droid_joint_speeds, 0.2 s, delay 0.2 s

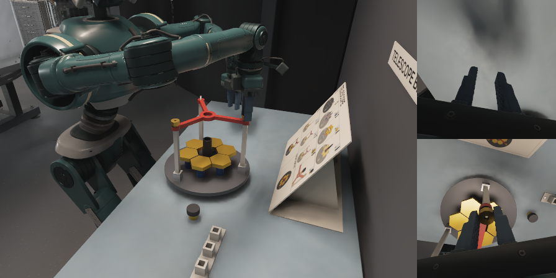R joints 104 13 -95 83 -77 91 -136, 478 -12 1034, 2 -2 -100, 42 -91 2, 23. L joints 98 76 -107 124 -94 81 -72, 358 318 910, 0 0 -100, 87 -50 0, 28. Torso joints 385. Base. Camera 622 -753 1382, -28 82 -50, 94 33 1

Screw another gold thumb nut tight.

[0.06, -0.02, -0.09, -0.03, 0.09, -0.04, 1.96, 1.00, 0.00, 0.00, 0.00, 0.00, 0.00, 0.00, 0.00, 0.74, 0.000, 0.000, 0.000, 0.00]
